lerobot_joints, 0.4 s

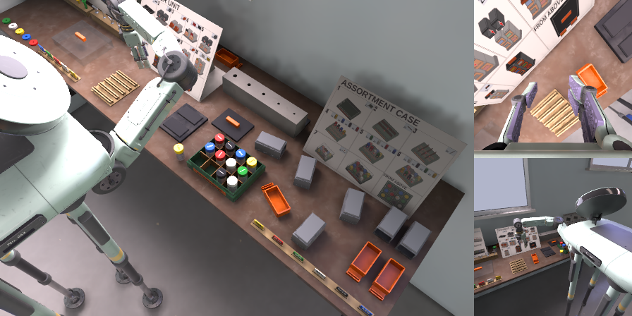R joints 5 114 -88 88 -72 97 127, 650 336 142, 9 -9 -99, -69 -72 0, 56. Torso joints 589. Base. Camera 60 -685 1143, 41 37 -83, 68 -74 0
{"j1.pos": 5.5, "j2.pos": 114.0, "j3.pos": -88.0, "j4.pos": 88.2, "j5.pos": -72.0, "j6.pos": 96.9, "j7.pos": 126.9, "grip.pos": 47, "t1.pos": 588.6, "forward.pos": 0.0, "left.pos": 0.0, "turn_left.pos": 0.0}

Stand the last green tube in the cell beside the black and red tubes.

{"j1.pos": 5.3, "j2.pos": 113.9, "j3.pos": -88.1, "j4.pos": 88.1, "j5.pos": -72.1, "j6.pos": 97.0, "j7.pos": 126.9, "grip.pos": 47, "t1.pos": 588.5, "forward.pos": 10.0, "left.pos": 54.6, "turn_left.pos": 0.0}
